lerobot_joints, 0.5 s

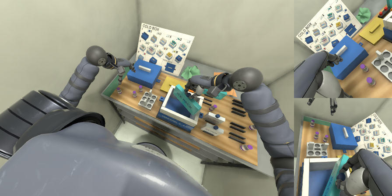R joints 47 31 -47 117 63 -81 12, 445 -28 249, -12 8 -99, 55 84 0, 6, tips 15 31 124, 16 59 126, 7 45 63, -10 43 56, -22 42 51. L joints -2 43 11 134 46 -90 13, 421 318 225, 0 0 -100, -98 17 0, 96, tips 15 12 123, 21 -106 124, 4 -106 125, -13 -107 122, -28 -104 102. Torso joints 809. Base. Camera 110 31 684, 44 23 -87, 45 -89 0
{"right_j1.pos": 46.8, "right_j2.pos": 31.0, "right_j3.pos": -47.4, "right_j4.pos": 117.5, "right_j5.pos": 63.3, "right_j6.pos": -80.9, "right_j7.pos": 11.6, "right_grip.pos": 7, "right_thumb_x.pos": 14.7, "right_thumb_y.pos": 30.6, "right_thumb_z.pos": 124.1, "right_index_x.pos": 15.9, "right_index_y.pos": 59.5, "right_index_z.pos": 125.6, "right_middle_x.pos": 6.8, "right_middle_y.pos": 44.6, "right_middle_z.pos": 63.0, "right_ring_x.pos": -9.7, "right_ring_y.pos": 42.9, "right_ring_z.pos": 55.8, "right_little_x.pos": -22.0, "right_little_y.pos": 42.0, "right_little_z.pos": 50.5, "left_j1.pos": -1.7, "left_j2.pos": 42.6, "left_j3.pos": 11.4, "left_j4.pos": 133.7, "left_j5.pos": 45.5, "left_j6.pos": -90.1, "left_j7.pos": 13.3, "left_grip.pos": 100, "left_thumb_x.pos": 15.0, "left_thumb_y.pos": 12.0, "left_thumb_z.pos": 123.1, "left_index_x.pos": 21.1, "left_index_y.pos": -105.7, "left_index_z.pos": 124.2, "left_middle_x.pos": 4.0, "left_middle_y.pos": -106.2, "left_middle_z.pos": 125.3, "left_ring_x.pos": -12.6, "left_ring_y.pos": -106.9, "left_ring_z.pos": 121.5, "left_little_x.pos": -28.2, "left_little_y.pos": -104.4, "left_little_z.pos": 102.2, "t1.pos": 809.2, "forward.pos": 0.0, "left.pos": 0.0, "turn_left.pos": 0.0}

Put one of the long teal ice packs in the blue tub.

{"right_j1.pos": 43.5, "right_j2.pos": 32.1, "right_j3.pos": -48.7, "right_j4.pos": 117.9, "right_j5.pos": 61.5, "right_j6.pos": -77.4, "right_j7.pos": 8.8, "right_grip.pos": 0, "right_thumb_x.pos": 17.6, "right_thumb_y.pos": 52.1, "right_thumb_z.pos": 116.4, "right_index_x.pos": 19.4, "right_index_y.pos": 37.8, "right_index_z.pos": 116.8, "right_middle_x.pos": 6.8, "right_middle_y.pos": 44.6, "right_middle_z.pos": 62.9, "right_ring_x.pos": -9.8, "right_ring_y.pos": 43.1, "right_ring_z.pos": 55.8, "right_little_x.pos": -21.6, "right_little_y.pos": 42.0, "right_little_z.pos": 50.4, "left_j1.pos": -1.8, "left_j2.pos": 42.5, "left_j3.pos": 11.4, "left_j4.pos": 133.8, "left_j5.pos": 45.5, "left_j6.pos": -90.1, "left_j7.pos": 13.3, "left_grip.pos": 100, "left_thumb_x.pos": 15.0, "left_thumb_y.pos": 11.9, "left_thumb_z.pos": 123.1, "left_index_x.pos": 21.1, "left_index_y.pos": -105.6, "left_index_z.pos": 124.2, "left_middle_x.pos": 4.0, "left_middle_y.pos": -106.2, "left_middle_z.pos": 125.3, "left_ring_x.pos": -12.6, "left_ring_y.pos": -106.9, "left_ring_z.pos": 121.5, "left_little_x.pos": -28.2, "left_little_y.pos": -104.4, "left_little_z.pos": 102.2, "t1.pos": 809.4, "forward.pos": 0.1, "left.pos": 0.0, "turn_left.pos": 0.0}
